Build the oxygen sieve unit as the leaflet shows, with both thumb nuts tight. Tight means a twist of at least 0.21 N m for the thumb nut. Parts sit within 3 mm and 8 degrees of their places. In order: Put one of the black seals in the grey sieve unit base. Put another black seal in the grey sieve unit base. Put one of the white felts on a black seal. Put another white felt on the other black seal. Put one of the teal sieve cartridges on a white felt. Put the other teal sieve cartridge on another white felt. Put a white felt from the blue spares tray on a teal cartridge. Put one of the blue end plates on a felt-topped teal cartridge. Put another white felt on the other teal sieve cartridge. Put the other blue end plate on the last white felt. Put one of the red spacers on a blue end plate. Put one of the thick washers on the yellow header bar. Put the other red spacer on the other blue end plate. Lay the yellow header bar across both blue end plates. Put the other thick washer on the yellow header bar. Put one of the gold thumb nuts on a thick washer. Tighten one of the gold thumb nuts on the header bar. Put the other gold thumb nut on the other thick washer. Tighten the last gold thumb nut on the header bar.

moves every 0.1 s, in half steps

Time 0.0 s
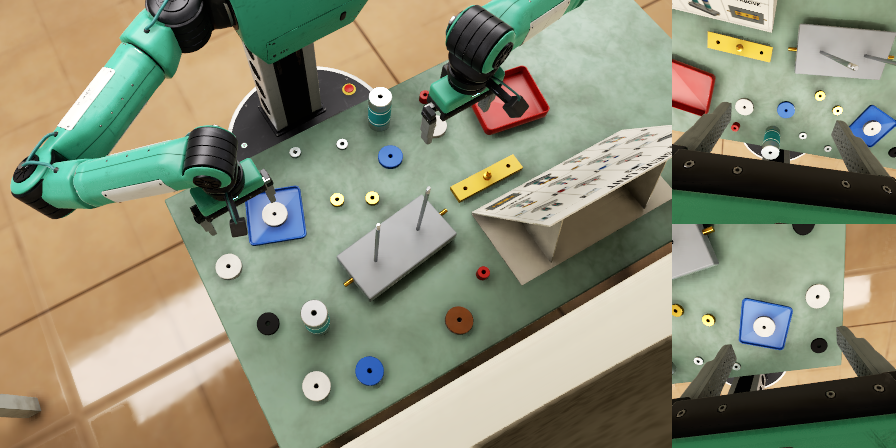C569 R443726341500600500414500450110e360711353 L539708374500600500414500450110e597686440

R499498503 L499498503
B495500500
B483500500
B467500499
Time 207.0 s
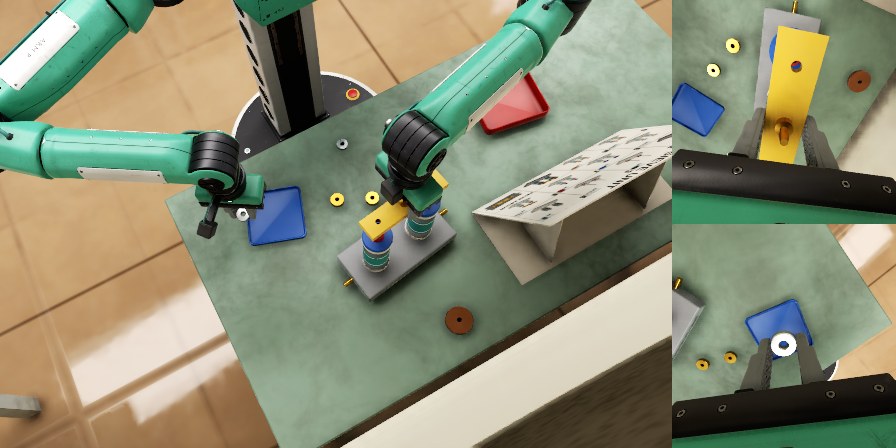C569 R442738346500600500400500508026e349676358 L516722341500600500559500419040e577674412

L502502506
L500504507
L500502507
hold
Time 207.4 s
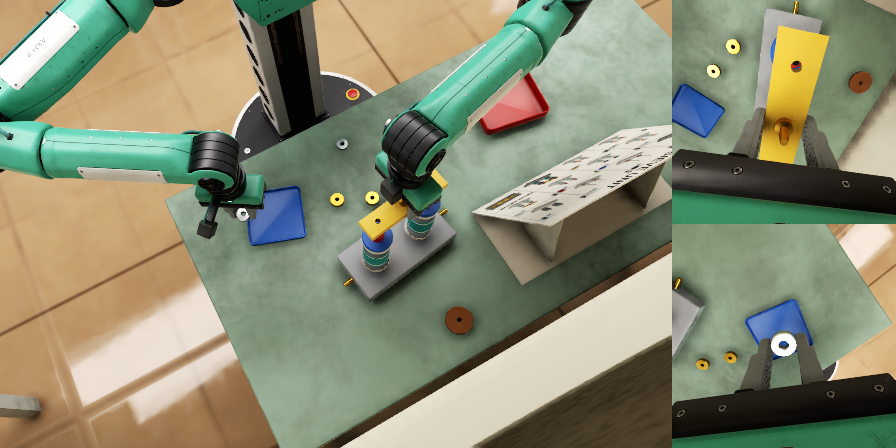C569 R442738346500600500400500508026e349676358 L516723342500600500559500419040e578674412

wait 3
L502496503
L502498503
L502500503
L502502503
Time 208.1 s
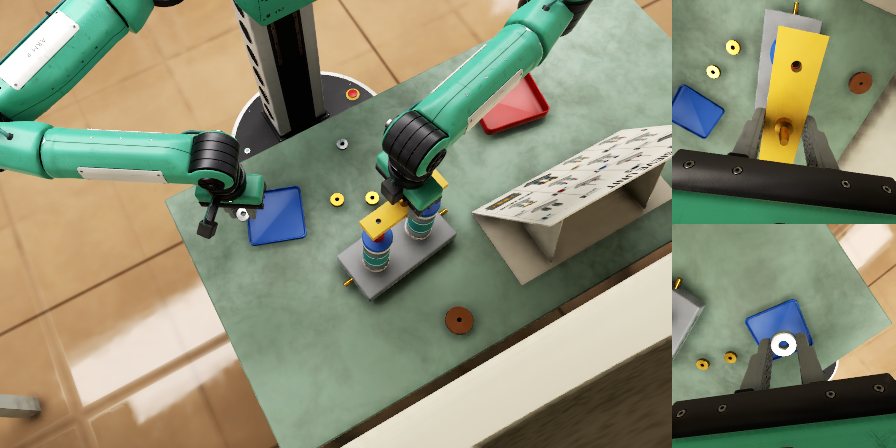C569 R442738346500600500400500508026e349676358 L516723342500600500559500419040e578674412

L501504502
L499504503
L499502503
L501502504
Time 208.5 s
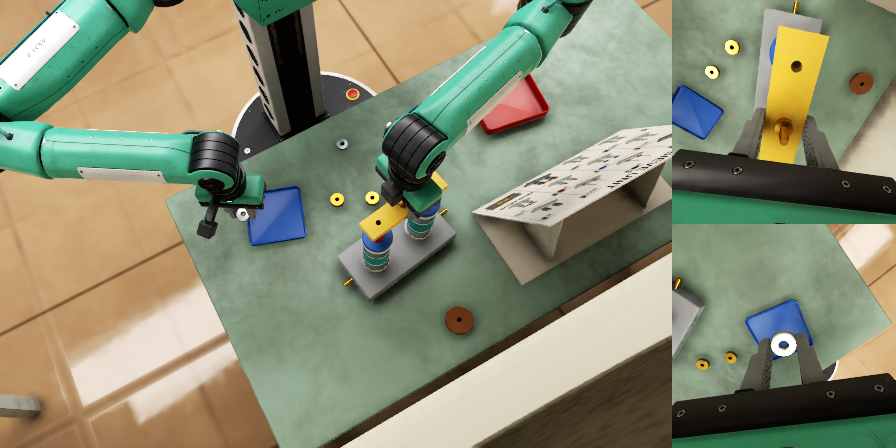C569 R442738346500600500400500508026e349676358 L516725342500600500559500419040e578675412

L501502504
L501504504
L501504502
L501504502
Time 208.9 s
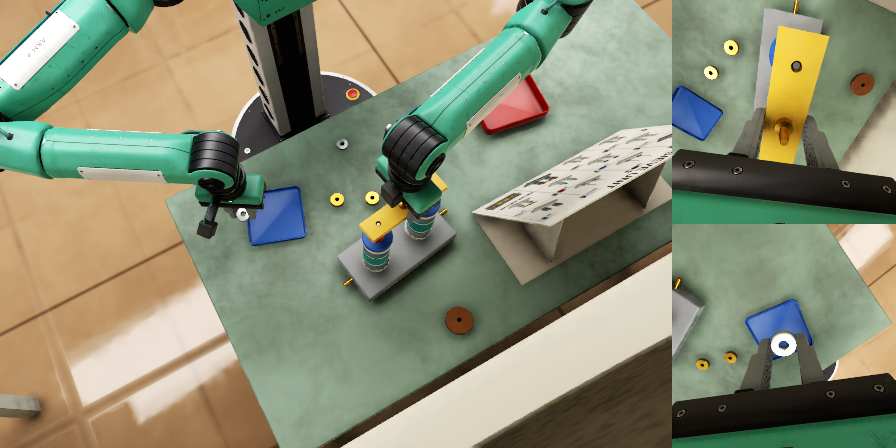C569 R442738346500600500400500508026e349676358 L516726342500600500559500419040e578676412

L501502504
L501500504
hold
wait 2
L499500503
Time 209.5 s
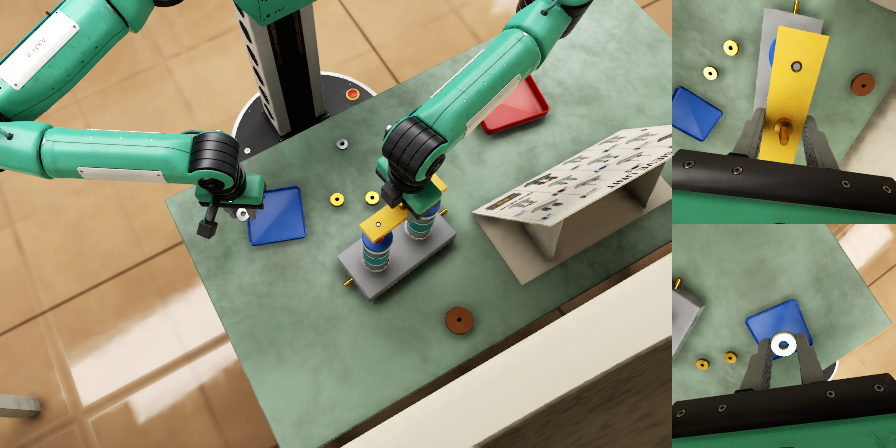C569 R442738346500600500400500508026e349676358 L516727342500600500559500419040e578676412

L499504503
L501510504
L502516503
L501518502
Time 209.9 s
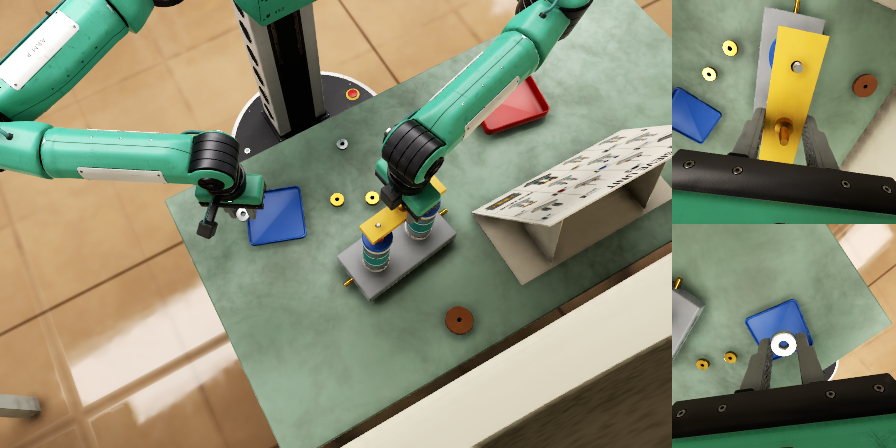C569 R442738346500600500400500508026e349676358 L516730342500600500559500419040e578678412

L501516502
L499512503
L501508504
hold
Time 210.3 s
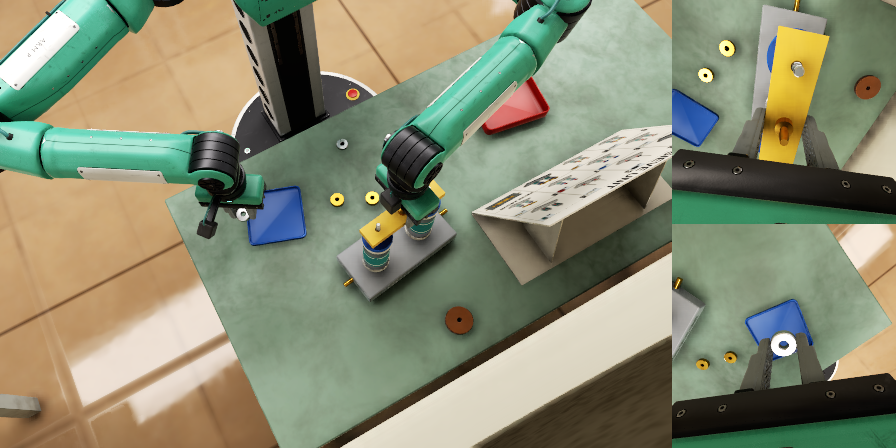C569 R442738346500600500400500508026e349676358 L516733342500600500559500419040e578680413

hold
hold
L499498503
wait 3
L502500503500500500516
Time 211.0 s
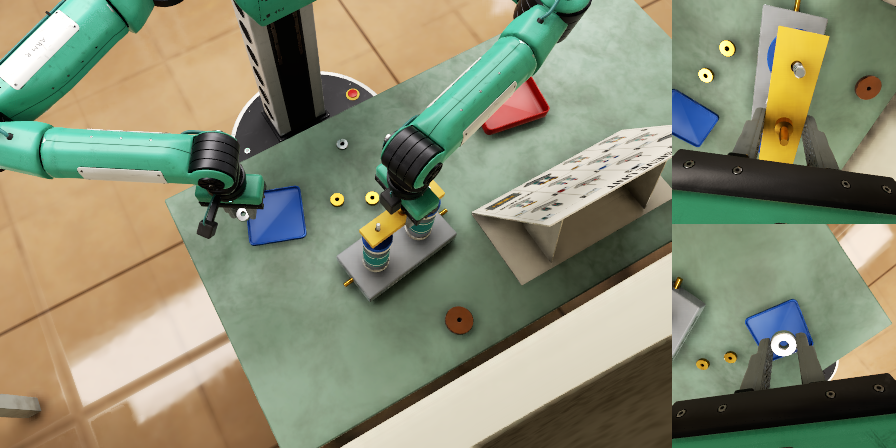C569 R442738346500600500400500508026e349676358 L516733342500600500559500419040e578680413

hold
hold
L499498503
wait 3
L501488502
